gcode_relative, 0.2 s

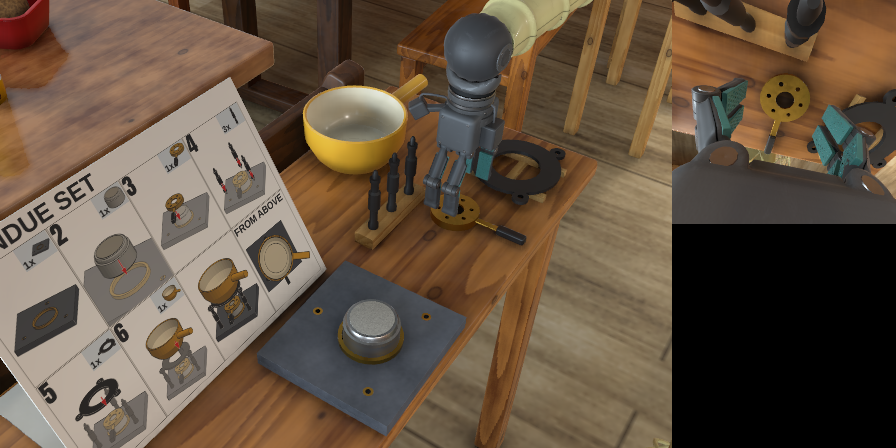R 587 -3 57, 0 1 -100, 1 -100 -1, 94. Camera 216 824 770, 44 -61 -66, -81 -58 0

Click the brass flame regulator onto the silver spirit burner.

G91 G1 X-0.1 Y-0.9 Z-3.5
